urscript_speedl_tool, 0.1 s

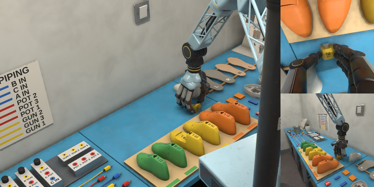R 159 1038 1546, -3 100 -1, -88 -3 -48, 35, tips 0 -28 176, 30 26 180, 0 31 180, -30 44 178. Camera 1067, -5 53 85, 100 9 0

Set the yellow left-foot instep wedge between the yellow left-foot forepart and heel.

speedl(in_tool([-0.001, -0.003, -0.029, 0.00, 0.00, 0.00]), a=5)
rq_move(221)
set_thumb([0.000, 0.000, 0.000])
set_index([0.000, 0.000, 0.000])
set_middle([0.000, 0.000, 0.000])
set_ring([0.000, 0.000, 0.000])
